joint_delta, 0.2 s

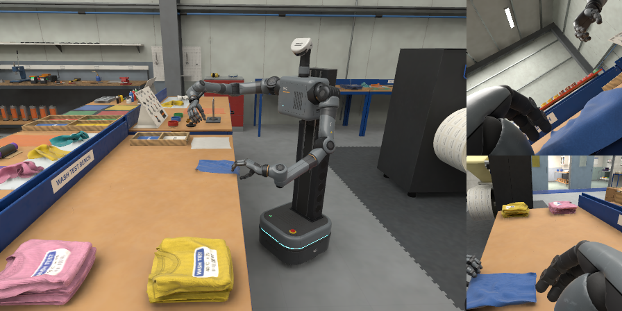R joints 50 67 -37 82 121 -63 -6, 638 -236 214, -25 57 -78, 86 50 9, 36, tips 17 21 123, 26 73 125, 6 73 125, -15 73 121. L joints 13 20 -10 62 -52 49 69, 631 148 2, 50 -61 -61, -43 44 -79, 50, tips 17 -14 123, 27 -79 125, 6 -80 125, -16 -80 121. Torso joints 649. Base. Camera 1422 1278 606, -52 -78 -35, -83 55 1

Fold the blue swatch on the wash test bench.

R500500500500500500500501t500500500i500500500m500500500r500500500 L501501500502500499503496t500497500i500503500m500503500r500503500 B500500500
